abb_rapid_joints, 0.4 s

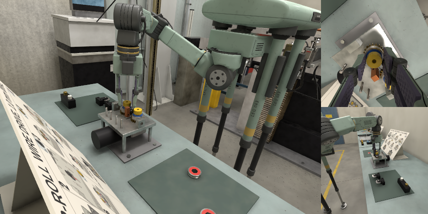R joints 67 115 -77 109 -62 94 167, 654 -52 127, -1 -1 -100, -86 52 0, 30. Torso joints 619. Base. Camera 958 459 390, -60 -68 -43, -77 63 9
MoveAbsJ [67.3,115.3,-77.0,109.2,-62.0,93.5,166.7], vmax, fine, tool0;
g_MoveTo 30.2;
Set_torso [618.6];
Set_base [0.0,0.0,0.0];

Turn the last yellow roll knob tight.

MoveAbsJ [67.1,115.0,-76.1,108.8,-62.1,94.6,162.4], vmax, fine, tool0;
g_MoveTo 30.5;
Set_base [-0.1,0.1,0.0];
